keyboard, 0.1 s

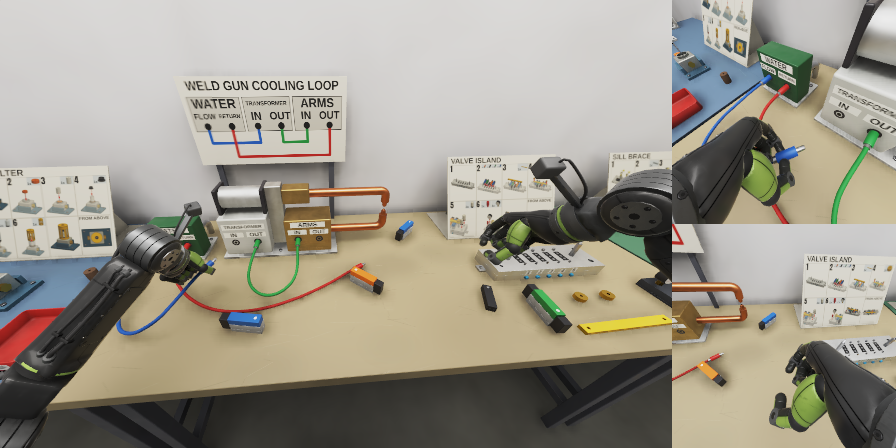R 300 306 350, -50 86 6, 36 15 92, 19, tips 17 23 106, 17 71 108, 6 44 74, -10 40 66, -22 39 59. L -335 433 417, 35 87 34, 89 -19 -42, 1, tips 18 -37 105, 18 -61 107, 6 -45 63, -11 -43 56, -22 -42 51. Base. Head -4 34. Camera 519, 0 56 83, 100 0 0

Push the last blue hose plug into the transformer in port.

L> d3 f4 w12 k1 q4 x1
